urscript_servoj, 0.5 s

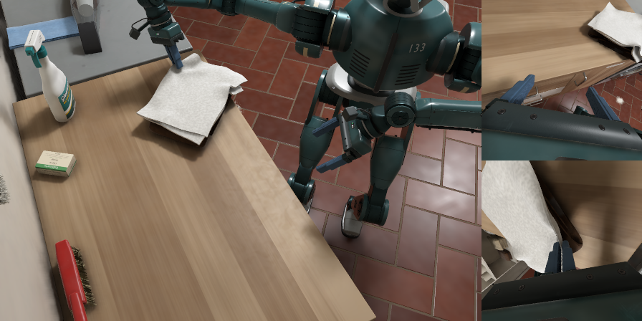R joints 117 119 -90 92 105 -113 -172, 204 -582 78, 19 38 -91, -39 -82 -42, 5. L joints 111 23 -100 109 -85 39 -162, 422 -101 125, 21 -67 -71, -95 -30 0, 101. Torso joints 310. Camera 1099 -91 940, -57 -18 -80, -32 95 2
servoj([2.0477, 2.0684, -1.5678, 1.6108, 1.8258, -1.9753, -3.0033]) # right
rq_move(244) # right
servoj([1.9374, 0.4055, -1.7496, 1.9109, -1.4774, 0.6722, -2.8325]) # left
rq_move(21) # left
set_torso([0.310])

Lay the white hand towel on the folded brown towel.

servoj([1.9800, 2.0614, -1.5374, 1.5769, 1.8319, -1.9299, -3.0041]) # right
rq_move(186) # right
